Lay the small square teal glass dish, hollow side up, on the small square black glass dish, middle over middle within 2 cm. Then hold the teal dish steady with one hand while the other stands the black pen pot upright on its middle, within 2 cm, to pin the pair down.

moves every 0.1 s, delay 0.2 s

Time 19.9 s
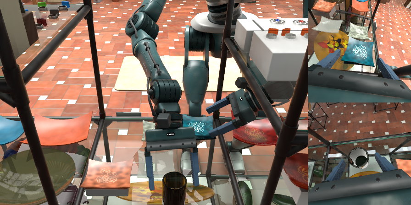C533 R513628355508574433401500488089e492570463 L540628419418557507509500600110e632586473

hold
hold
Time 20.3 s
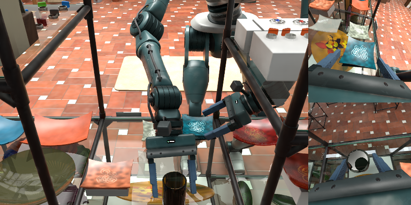C533 R513630353508574433401500488075e495569461 L538630420418557507509500600110e630586473

R500500500500500500494 L500500499500500500494
L500500499500500500494
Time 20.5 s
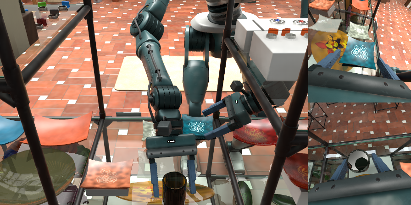C533 R513630353508574433401500488071e495569461 L538630420418557507509500600110e630586473

R500500500500500500494 L500500500500500500494
hold
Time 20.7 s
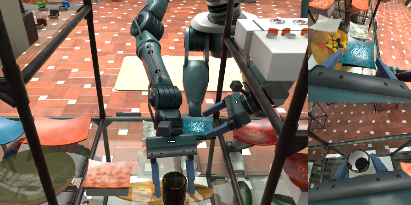C533 R513630353508574433401500488065e495569461 L538631420419558507509500600101e630586473

R500500500500500500494
L500500500500500500494
